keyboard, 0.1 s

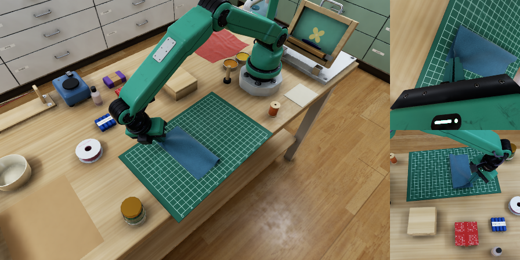R -110 678 497, 33 90 28, 94 -30 -15, 2. Camera 718, 0 79 62, 100 -1 0

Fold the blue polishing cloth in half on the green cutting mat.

> a2 f3 z2
